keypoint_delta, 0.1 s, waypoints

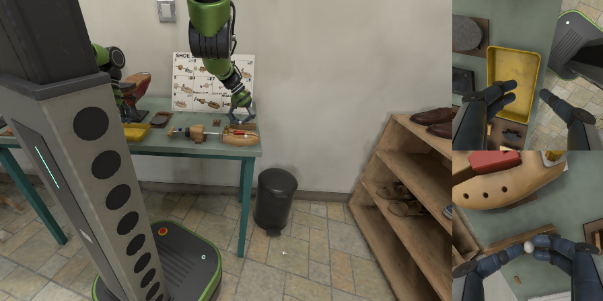R 75 441 878, 4 100 -2, -95 4 32, 12, tips 0 -15 130, 12 14 131, -12 14 130. L -393 388 750, 1 98 17, 0 17 -98, 36, tips 0 27 145, 12 -25 146, -12 -26 146. Base. Camera 1265, 1 56 83, 100 -2 0

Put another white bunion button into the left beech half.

R500500500490501503509500497t500503500i500494500m500494500 L500499500500500499500501500t500500500i500500500m500500500 B500500500
